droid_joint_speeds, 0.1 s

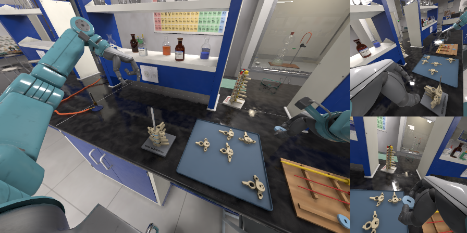R joints 93 53 -80 121 53 -79 105, 524 -183 231, 21 39 -90, 88 -47 1, 14, tips 18 26 106, 17 66 108, 6 45 64. L joints 92 58 -51 56 111 -100 -18, 500 401 327, -27 -38 -88, -82 57 0, 29, tips 15 -16 124, 15 -78 125, 7 -44 74. Torso joints 361. Base. Head 23 40. Camera 128 34 527, 71 30 -64, 40 -92 0

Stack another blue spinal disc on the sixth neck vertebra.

[0.21, -0.69, 0.07, -0.10, 0.17, -0.22, 0.06, 0.89, 0.000, 0.000, 0.000, 0.000, 0.000, 0.000, 0.000, 0.000, 0.000, 0.01, 0.00, 0.00, 0.00, 0.00, -0.01, 0.00, 0.69, 0.000, 0.000, 0.000, 0.000, 0.000, 0.000, 0.000, 0.000, 0.000, -0.003, 0.000, 0.000, 0.00, 0.00, 0.00]
